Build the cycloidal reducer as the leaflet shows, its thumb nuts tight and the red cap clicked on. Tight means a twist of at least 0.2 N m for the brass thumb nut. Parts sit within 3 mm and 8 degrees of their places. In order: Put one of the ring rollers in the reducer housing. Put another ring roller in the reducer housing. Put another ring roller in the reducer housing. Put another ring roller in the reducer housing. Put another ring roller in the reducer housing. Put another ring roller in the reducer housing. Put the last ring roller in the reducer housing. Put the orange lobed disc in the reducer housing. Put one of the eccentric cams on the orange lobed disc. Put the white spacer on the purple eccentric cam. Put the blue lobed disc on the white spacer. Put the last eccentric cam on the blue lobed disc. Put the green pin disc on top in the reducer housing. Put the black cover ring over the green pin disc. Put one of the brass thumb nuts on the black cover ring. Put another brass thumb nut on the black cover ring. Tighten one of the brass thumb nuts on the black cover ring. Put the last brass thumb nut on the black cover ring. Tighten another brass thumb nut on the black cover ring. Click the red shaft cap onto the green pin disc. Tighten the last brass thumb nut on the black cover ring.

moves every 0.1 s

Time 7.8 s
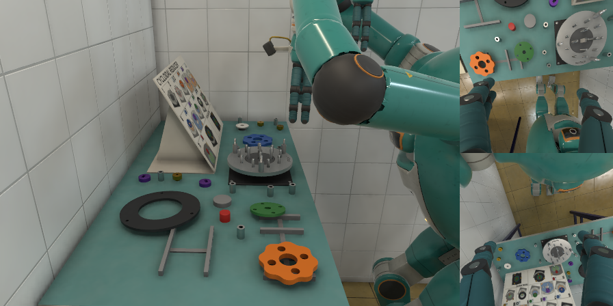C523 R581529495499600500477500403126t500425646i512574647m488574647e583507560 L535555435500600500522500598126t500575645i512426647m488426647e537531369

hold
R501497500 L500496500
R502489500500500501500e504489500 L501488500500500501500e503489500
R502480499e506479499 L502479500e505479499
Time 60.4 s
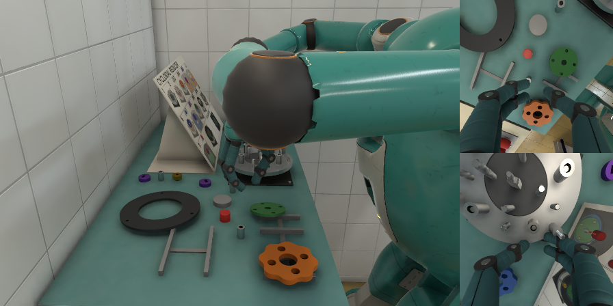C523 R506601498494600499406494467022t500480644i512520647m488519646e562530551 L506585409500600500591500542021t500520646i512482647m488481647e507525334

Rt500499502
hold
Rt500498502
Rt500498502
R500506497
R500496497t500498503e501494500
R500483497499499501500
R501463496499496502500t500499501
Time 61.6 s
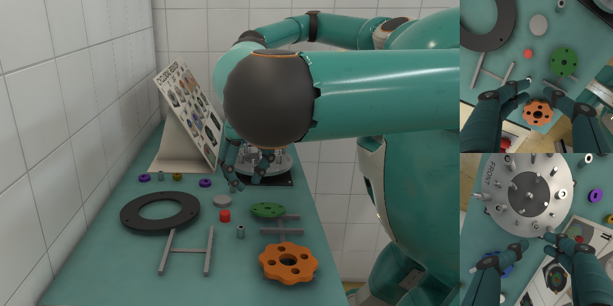C523 R508591495493600497414493449023t500479646i512520647m488519646e563525551 L506585409500600500591500542021t500520646i512482647m488481647e507525334

R501532500500496500500
R500524501
R500515501
R501512502
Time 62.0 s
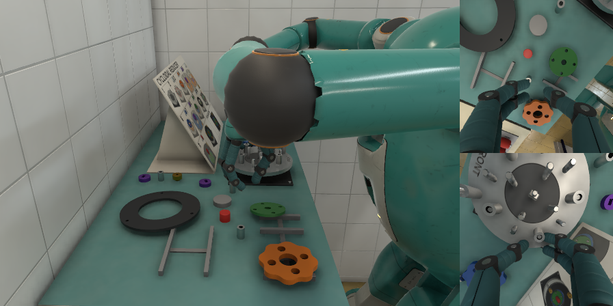C523 R509599494492600496417491446021t500479645i512518646m488517646e563529551 L506585409499600500591500542021t500520646i512482647m488481647e507525334

R501512502m500503501
Ri500502501m500504502
Rm500505502
Ri500503501m500506502
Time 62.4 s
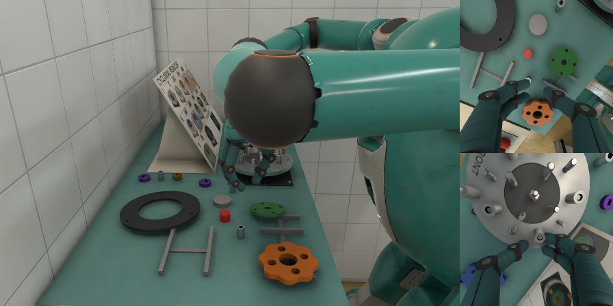C523 R509600494491599495417490446021t500479645i512518646m488516645e564529551 L506585409500600500591500542021t500520646i512482647m488481647e507525334

Rm500507502
Ri500503502m500507503
Ri500503502m500508503
R500509502i500503502m500508503
R500499501i500503502m500509502
R499486501502502497500i500503502m500509502
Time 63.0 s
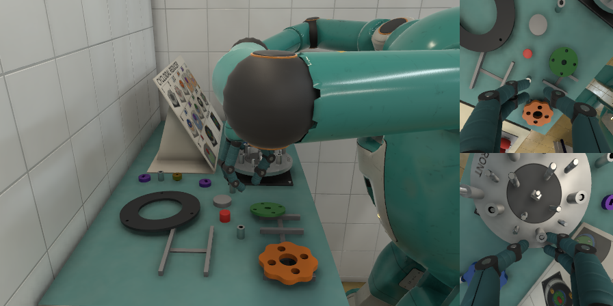C523 R509599495492600496416491446025t500479645i512522648m488521647e564528552 L506585409500600500591500542021t500520646i512482647m488481647e507525334

R494467500501508498500e495483497
R493459499501514499500m500500499
R494486500500514499500i500499500m500496499
R496519500500510499500i500498499m500495499
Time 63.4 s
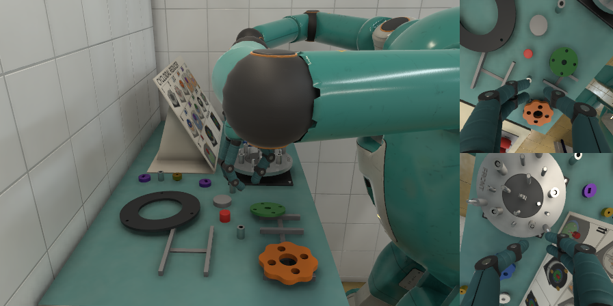C523 R506590494493600497408492461026t500479645i512522648m488523647e562523550 L506585409499600500591500542021t500520646i512482647m488481647e507525334

R498535500m500496499
R500535500
R500530500
R500530501501501498500i500518507
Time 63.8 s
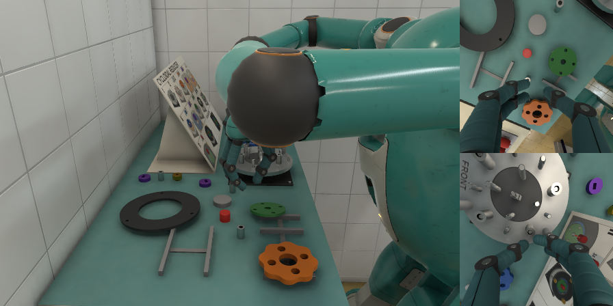C523 R506596494489599496408488464015t500479645i512502639m488520646e562527550 L507585409499600500591500542021t500520646i512482647m488481647e508525334

R501530502i500521508
R497502501500500499500i500525511
Ri500529512
R494503500i500529510
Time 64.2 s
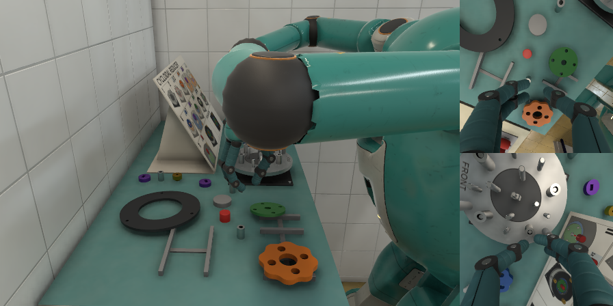C523 R506595494488599494408487464016t500479645i512505642m488520646e564527552 L506585409500600500591500542021t500520646i512482647m488481647e507526334

Ri500530509
Ri500531508
R496503500i500533507
R500500501i500535507
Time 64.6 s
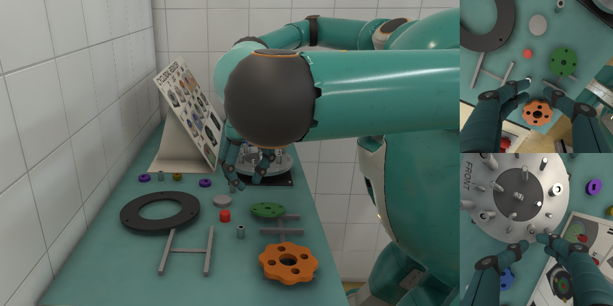C523 R507595494489599495408488463018t500479645i512509645m488520646e564527551 L506585409499600500591500542021t500520646i512482647m488481647e507525334

R503494502i500537506
R504487501501500498500i500536504
R502482501502500497500i500530502
R500478501502500496500i500522500
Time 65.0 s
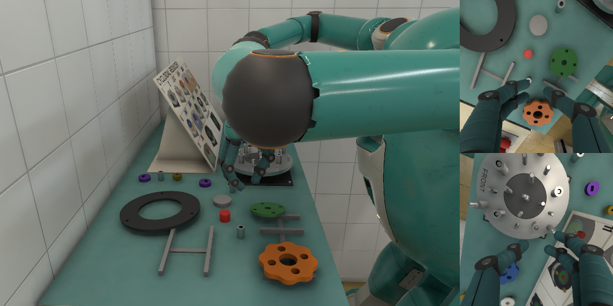C523 R509588495491600497407491463034t500479645i512542650m488520646e565524552 L506585409500600500591500542021t500520646i512482647m488481647e507525334

R500478501502500496500i500501499
R500483500501500497500i500482498
R500490500501500498500i500476498
R500496500i500481498
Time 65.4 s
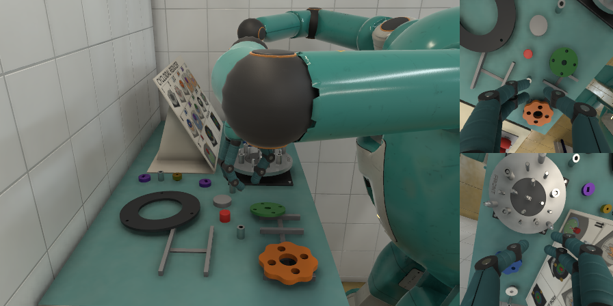C523 R509582495495600499407495463028t500479645i512528648m488520646e563521551 L506585409499600500591500542021t500520646i512482647m488481647e507525334

R500499500i500488498
hold
hold
R503504507501491499500t500499500i500501500m500501500
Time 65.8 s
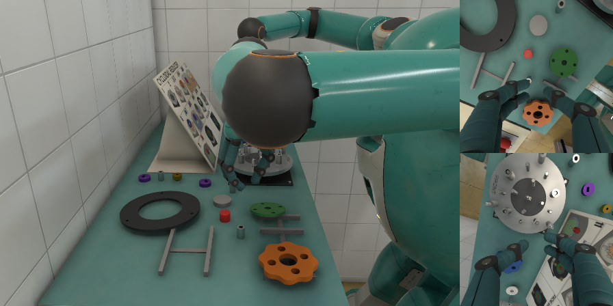C523 R509582496495600499408495461024t500479645i512520647m488520646e563521551 L506585409500600500591500542021t500520646i512482647m488481647e507525334

R507507515502481497500i500501500
R512509523504470495500e512497505
R515511528504461494500t500499500e515496506
R516513530503456493500e517497507
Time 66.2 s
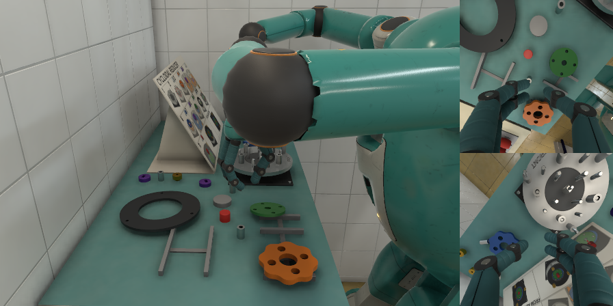C523 R515586506502600503437504422026t500478645i512521647m488521647e568520553 L506585409500600500591500542021t500520646i512482647m488481647e508525334

R517515531503455492500
R516513532502455492500
R517513533501455491500
R517512533500455490500
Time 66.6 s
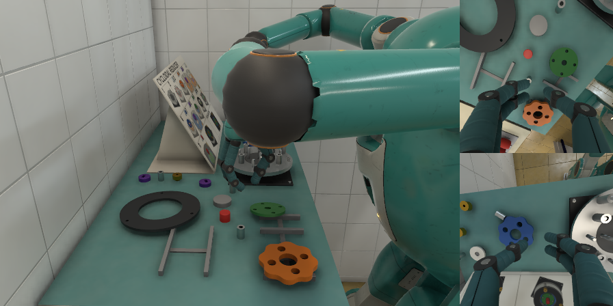C523 R522592521511599510502510401026t500478645i512521647m488521647e576519556 L506585409500600500591500542021t500520646i512482647m488481647e507525334

R517512532499455489500
R519513532498456488500
R520513531497456487500
R518512531496457487500
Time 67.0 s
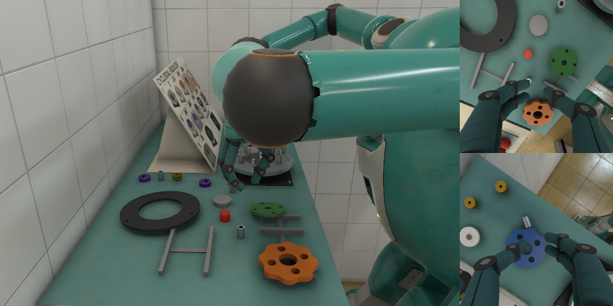C523 R531597535520597517564500423026t500478645i512521647m488521647e582519558 L506585409500600500591500542021t500520646i512482647m488481647e507525334

R516512529496460487500
R514514525496467489500
R510515519496475492500
R505514510498486495500e499501500
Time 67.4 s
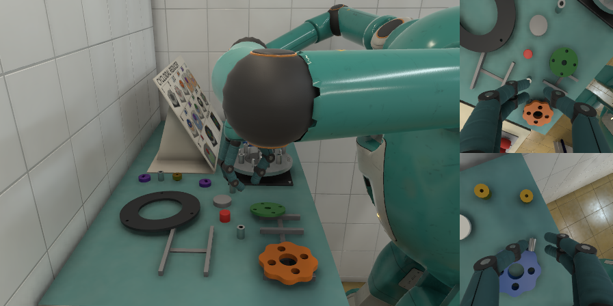C523 R536603545526594521590485459026t500478645i512521647m488521647e585519558 L506585409500600500591500542021t500520646i512482647m488481647e507525334

R501511503
R499506500
hold
hold
hold
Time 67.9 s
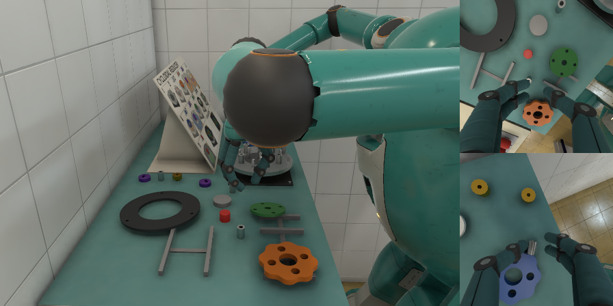C523 R536605546526594522590484460026t500478645i512521647m488521647e584520558 L506585409500600500591500542021t500520646i512482647m488481647e508525334

hold
R499501500498497502500t500502500i500498500m500499500
R499502501496494503500t500505499i500496499m500496499
R499503502495493504500t500502500i500499500m500499500
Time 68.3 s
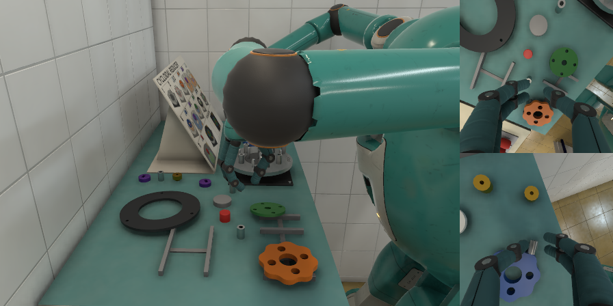C523 R536606546522596519593485466022t500480645i512519646m488519646e586519558 L506585409500600500591500542021t500520646i512482647m488481647e508525334

R499503502494492504500t500504499i500496499m500496499
R499503502494492504500t500499500i500501500m500500501
R500503502495493505500
R500506501496494504500
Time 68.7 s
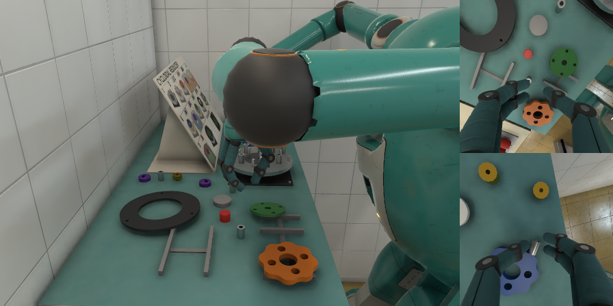C523 R536607547514598514597489478021t500481645i512519646m488519647e590517559 L506585409500600500591500542021t500520646i512482647m488481647e508525334

R500509501497496502500
R499510501499498501500
R499508500
R500505500
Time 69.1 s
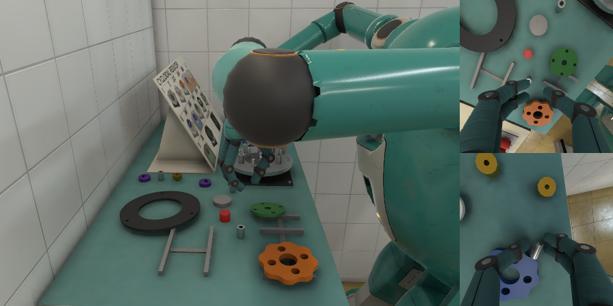C523 R535611547512598513598491481021t500481645i512519646m488519647e591518559 L506585409500600500591500542021t500520646i512482647m488481647e508525334

Rt500499501
hold
hold
Rt500500501m500498501
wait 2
Rm500497500
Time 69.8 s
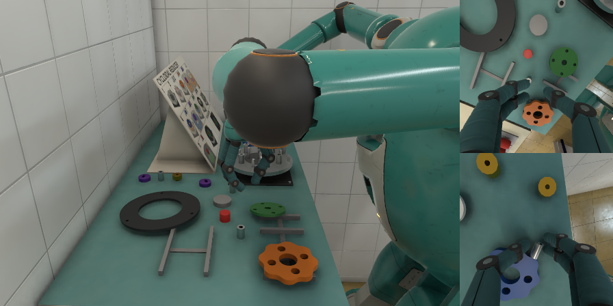C523 R535611547512599513598491481020t500481645i512519646m488518648e591518559 L506585409500600500591500542021t500520646i512482647m488481647e508525334

hold
hold
hold
Rm500499500
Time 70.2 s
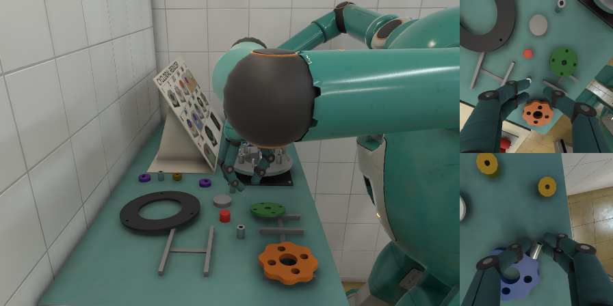C523 R535611547512599513598491481020t500481645i512519646m488517648e591518559 L506585409500600500591500542021t500520646i512482647m488481647e508525334

hold
hold
R502502500500502499500
R503501501500503499500
R503502501500504500500
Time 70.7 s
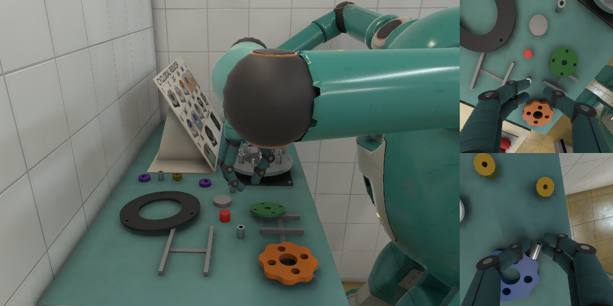C523 R535611547512599512597491478019t500481645i512519646m488516648e591517559 L506585409500600500591500542021t500520646i512482647m488481647e508525334

R503502501500504500500
hold
R502502501500501499500m500499500
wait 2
R501502500t500504500i500497500m500493498
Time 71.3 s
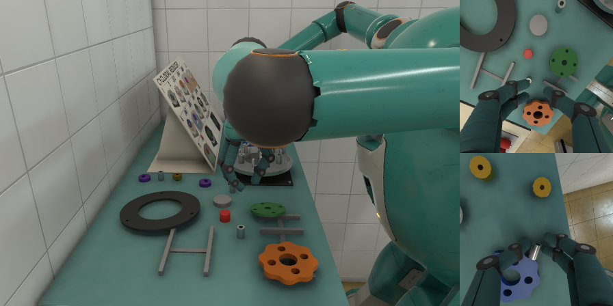C523 R536611547512599512596491475019t500481645i512519646m488515648e591517559 L506585409500600500591500542021t500520646i512482647m488481647e508525334

Rt500505500i500496500m500492498
Rm500492499
Rt500499500i500496500m500499500
Rt500499500i500496501
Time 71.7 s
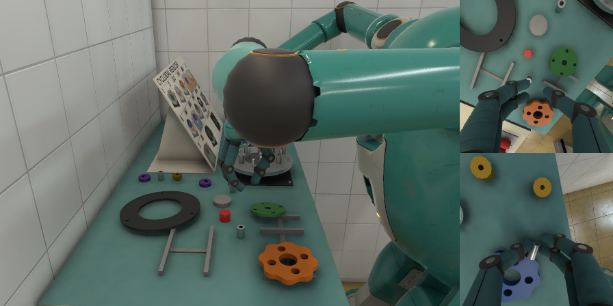C523 R535611547512599512596491475012t500484646i512515646m488511648e591517559 L506585409500600500591500542021t500520646i512482647m488481647e508525334

Ri500496500
Ri500495500
R501501500i500494500
R501495502500501499500
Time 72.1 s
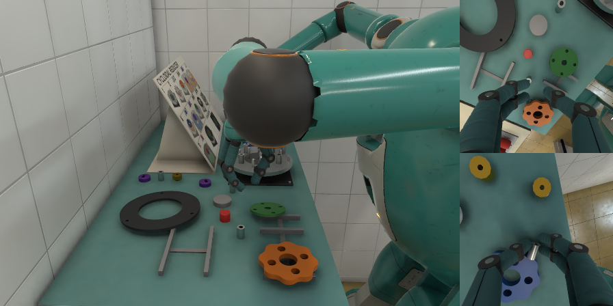C523 R536611547512599512596491475011t500483645i512510647m488511647e591517559 L506585409500600500591500542021t500520646i512482647m488481647e508525334

R502489506500503499500i500495500
R502490514500509500500t500502499i500499499m500497499
R503497521500514500500t500505498i500497498m500495498
R504504522500514500500
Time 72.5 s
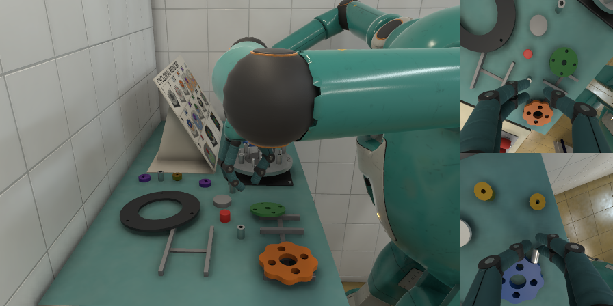C523 R537607553514598510593490463006t500484645i512507646m488509646e593515559 L506585409500600500591500542021t500520646i512482647m488481647e508525334

R504507517500510500500t500504500i500497500m500495500
R502508509500505500500t500502501i500498501m500497501
R500508502500502500500
Rt500503501
